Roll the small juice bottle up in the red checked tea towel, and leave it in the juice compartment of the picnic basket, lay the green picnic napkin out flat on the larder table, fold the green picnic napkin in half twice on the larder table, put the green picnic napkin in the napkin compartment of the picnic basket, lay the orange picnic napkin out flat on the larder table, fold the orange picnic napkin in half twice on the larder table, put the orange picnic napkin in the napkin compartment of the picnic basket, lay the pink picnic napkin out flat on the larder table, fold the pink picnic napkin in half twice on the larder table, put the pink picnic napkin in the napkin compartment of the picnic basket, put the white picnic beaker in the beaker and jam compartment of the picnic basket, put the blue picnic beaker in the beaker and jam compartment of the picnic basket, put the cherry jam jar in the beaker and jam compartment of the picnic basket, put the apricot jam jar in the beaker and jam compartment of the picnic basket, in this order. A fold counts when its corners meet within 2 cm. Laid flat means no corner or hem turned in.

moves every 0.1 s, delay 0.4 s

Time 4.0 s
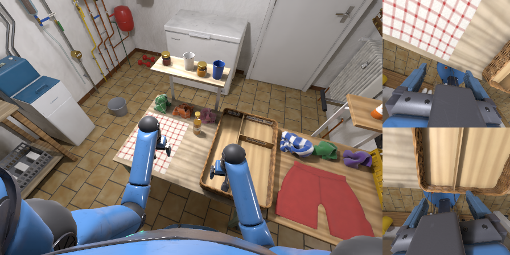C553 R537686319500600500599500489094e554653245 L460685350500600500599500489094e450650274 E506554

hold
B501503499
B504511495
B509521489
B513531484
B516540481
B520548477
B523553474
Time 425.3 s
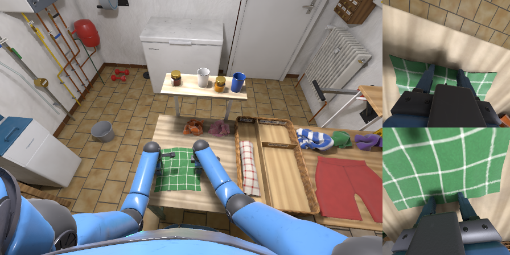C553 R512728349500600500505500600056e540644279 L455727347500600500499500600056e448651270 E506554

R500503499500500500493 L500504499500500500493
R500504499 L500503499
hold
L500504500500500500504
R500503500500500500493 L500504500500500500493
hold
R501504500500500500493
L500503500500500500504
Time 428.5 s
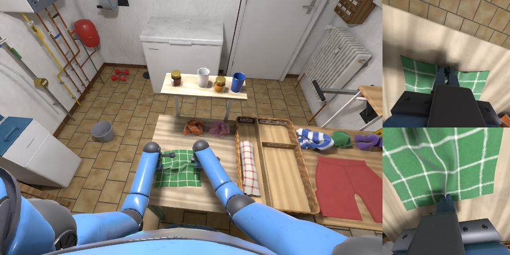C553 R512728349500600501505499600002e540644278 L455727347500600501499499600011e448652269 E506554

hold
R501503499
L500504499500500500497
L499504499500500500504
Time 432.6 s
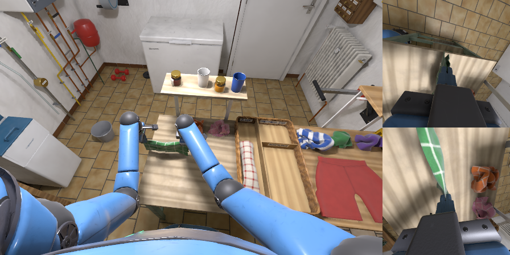C553 R494693370501598518510482598002e531637288 L436693374502599517507483598002e444647285 E506554

R494503504503500503500 L494502506502501500500
L497502503
R499500501 L498500501501500500500
hold
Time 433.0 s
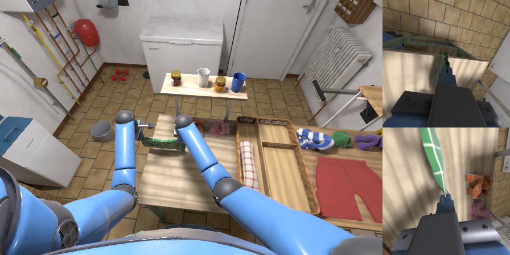C553 R490694373495597523511477597002e530636289 L432694379503597523510477597002e442646287 E506554

R500500500
hold
hold
hold
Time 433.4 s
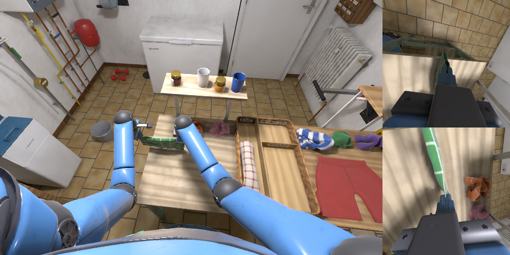C553 R488694374493596525511476596002e530636289 L430694380503597524510476596002e442646288 E506554

hold
hold
hold
hold
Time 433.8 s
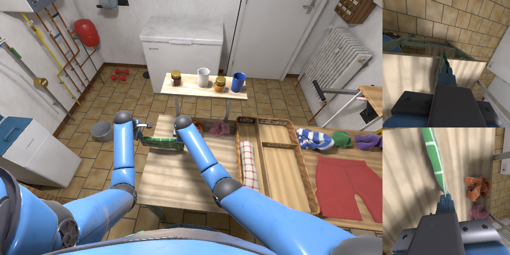C553 R488695374493596525511476596002e530636289 L430694380503597524510476596002e442646288 E506554

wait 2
R500500499 L501500499
R500502498 L501501498
R501505496502500500500 L500505496502500500500
R501508493504500500500 L500508494504500500500
R501512490505500500500 L500511490505500500500
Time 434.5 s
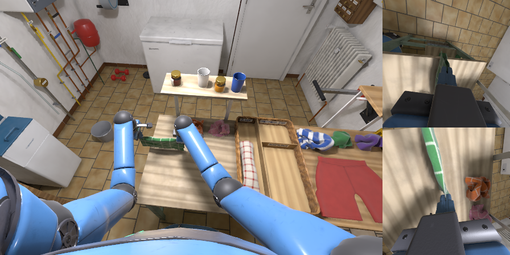C553 R488695374493596525511476596002e530636289 L430694380503597524510476596002e442646288 E506554

R501515488506500499500 L499515487506500500500
R501516486507500499500 L499516485507500499500
R500517483507500500500 L500517484507500499500
R499518483507500500500 L499516484508500500500
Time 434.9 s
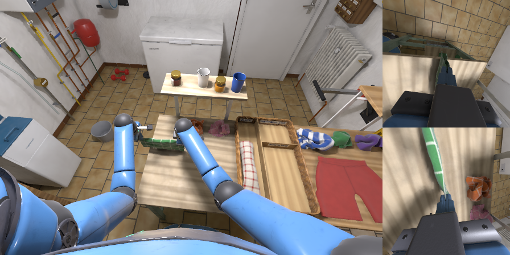C553 R488697372493596528511473596002e531638286 L430697379503596527510473596002e442647284 E506554

R498517484508500499500 L499516483508500500500
R498516484508500499500 L499516483507500499500
R498515484507499499500 L499515483507500499500
R498514484507500500500 L499515482508500499500
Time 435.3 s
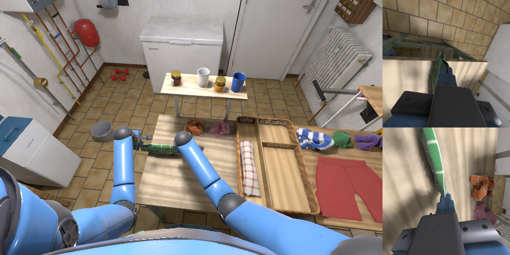C553 R489705366494592538511462592002e535645274 L430705372504593537510462592002e444651270 E506554

R498515482508500500500 L499516482508500499500
R498517481508500499500 L499516482508500500500
R498516482508500499500 L499515483508500500500
R498515482508500499500 L498514482508500499500
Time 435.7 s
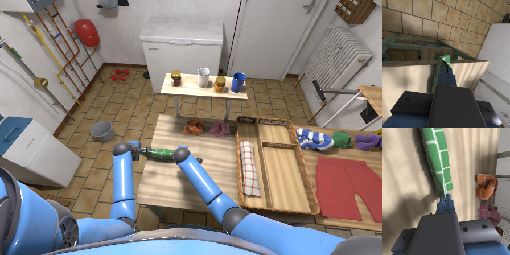C553 R488711360495588547510453588002e537647267 L429711365505588546510453588002e446652261 E506554

R499514482507500499500 L498514482507500499500
R499511484505500500500 L498511484506500499500
R498509486504500500500 L499508486504500500500
R499506489 L499506488
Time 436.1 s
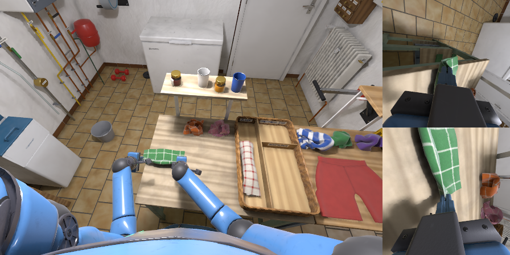C553 R486719351496581559509442581002e541650258 L428719356506581558509442581002e450652248 E506554

R500503492 L499504492
R500501496 L500502496
R499501499
hold
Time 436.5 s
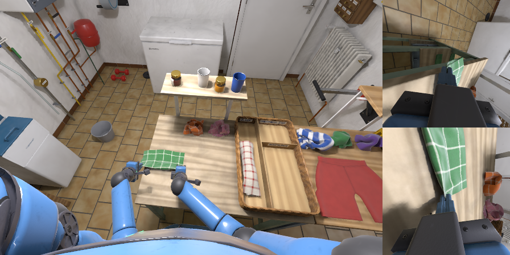C553 R486724344497576565509436576002e542651254 L428723349507576564509436576002e453652242 E506554

hold
hold
R500499500500500500516 L500500500500500500516
hold
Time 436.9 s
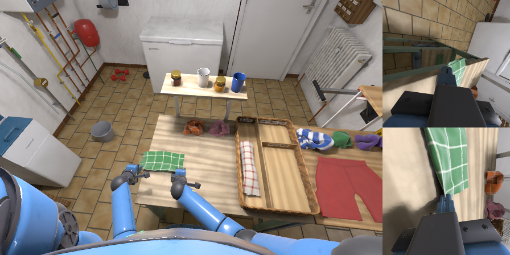C553 R486725342497576565509436576002e543651254 L428724348506577564509436576002e453651241 E506554

hold
hold
hold
hold
hold
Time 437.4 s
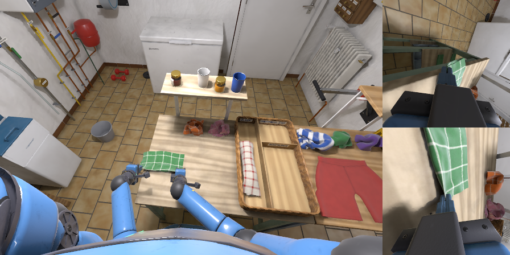C553 R486725342497576565509436576002e543651254 L428724348507577564509436576002e453651241 E506554

hold
hold
hold
hold
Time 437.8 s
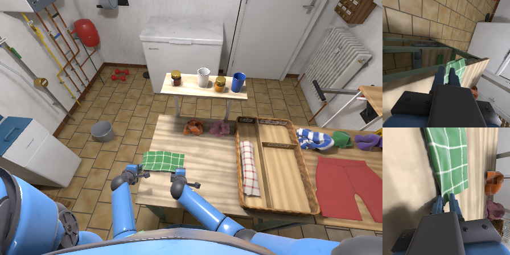C553 R486725342497576565509436576018e543651254 L428724348507577564509436576018e453651241 E506554

R501500499
R502499499 L498499499499500500500
R504499500 L496499499498500500500
R507498499499500500500 L493499500497500500500
R510498498 L490499500496500500500
R511498498498500500500 L489499500495500500500
R511496498498500501500 L488498501494501501500
R511495498498500501500 L488496502494502501500
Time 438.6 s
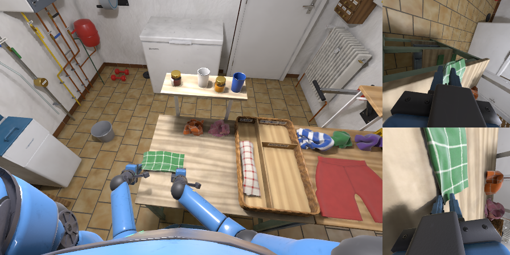C553 R487724342497576564509436576018e544651253 L426724348507578562509437577018e453652243 E506554

R511493499498500501500 L490494502495503500500
R510491500497500501500 L491492503495505500500
R509490499497500501500 L493489504495506499500
R508489500497500501500 L494488505495506499500
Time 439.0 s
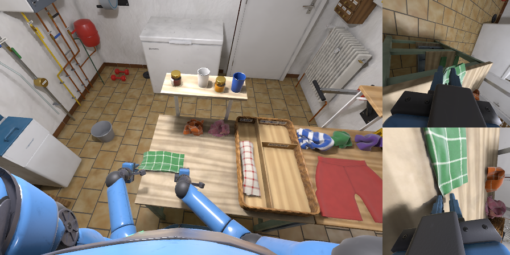C553 R491723341496578563509438578018e547652250 L422723348506582557510443581018e452652246 E506554

R508490500497501502500 L494489504495506499500
R508490500497501502500 L494489504495507499500
R507490499497500501500 L495489504496507500500
R506491499498500501500 L496491503496505500500
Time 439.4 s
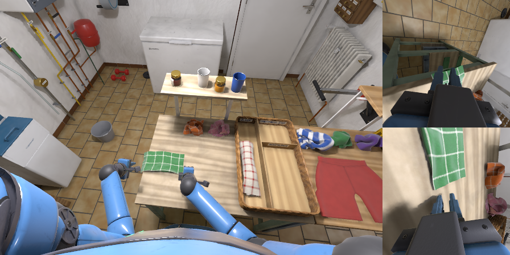C553 R495720341495580559510441580018e550652248 L418720349511586550515449585018e449653252 E506554

R505493500498500501500 L497493502497504499500
R504495500 L498495501
R502497500 L499498501499501500500
hold
